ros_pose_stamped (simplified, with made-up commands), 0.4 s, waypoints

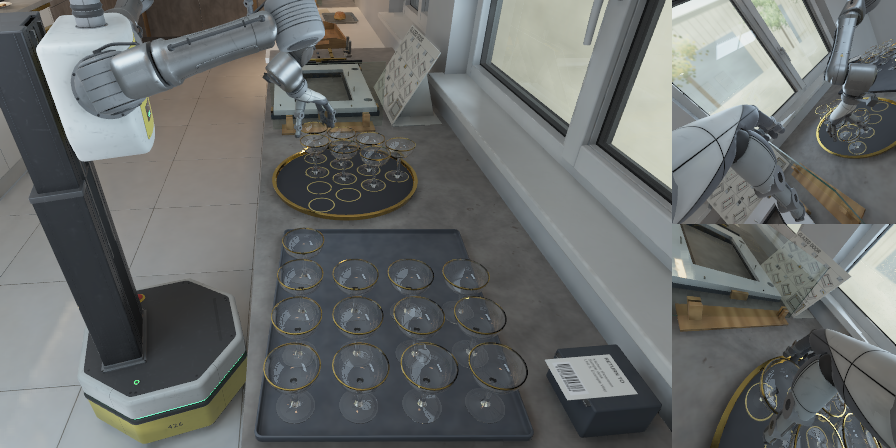R 584 69 111, 0 1 -100, 92 40 0, 104, tips 9 -10 133, 25 112 135, 7 112 135, -11 113 131. L 517 348 384, 23 -21 -95, -71 63 -31, 104, tips 9 10 133, 25 -112 135, 6 -113 135, -11 -113 131. Base. Camera 227 -1237 704, 26 77 -58, 95 -32 0
right_pose: {position: {x: 0.5841, y: 0.0687, z: 0.1111}, orientation: {x: -0.548, y: -0.837, z: -0.002, w: 0.003}}
right_gripper: {position: 0.1037}
right_thumb: {thumb_x: 0.0088, thumb_y: -0.0102, thumb_z: 0.1328}
right_index: {index_x: 0.0249, index_y: 0.1121, index_z: 0.1349}
right_middle: {middle_x: 0.0065, middle_y: 0.1124, middle_z: 0.1355}
right_ring: {ring_x: -0.0109, ring_y: 0.1128, ring_z: 0.1312}
left_pose: {position: {x: 0.5171, y: 0.3481, z: 0.3842}, orientation: {x: -0.404, y: 0.901, z: -0.144, w: 0.063}}
left_gripper: {position: 0.1037}
left_thumb: {thumb_x: 0.0088, thumb_y: 0.0099, thumb_z: 0.1331}
left_index: {index_x: 0.0249, index_y: -0.1125, index_z: 0.1348}
left_middle: {middle_x: 0.0065, middle_y: -0.1126, middle_z: 0.1353}
left_ring: {ring_x: -0.0113, ring_y: -0.1132, ring_z: 0.1313}
base: {forward: 0.0000, left: 0.0000, turn_left: 0.000}

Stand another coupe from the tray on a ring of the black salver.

right_pose: {position: {x: 0.5840, y: 0.0691, z: 0.1142}, orientation: {x: -0.548, y: -0.837, z: -0.002, w: 0.003}}
right_thumb: {thumb_x: 0.0090, thumb_y: -0.0100, thumb_z: 0.1327}
right_index: {index_x: 0.0250, index_y: 0.1118, index_z: 0.1349}
right_middle: {middle_x: 0.0064, middle_y: 0.1124, middle_z: 0.1354}
right_ring: {ring_x: -0.0109, ring_y: 0.1129, ring_z: 0.1312}
left_pose: {position: {x: 0.5172, y: 0.3482, z: 0.3842}, orientation: {x: -0.404, y: 0.901, z: -0.144, w: 0.063}}
left_middle: {middle_x: 0.0065, middle_y: -0.1125, middle_z: 0.1353}
base: {forward: 0.0001, left: 0.0001, turn_left: 0.000}
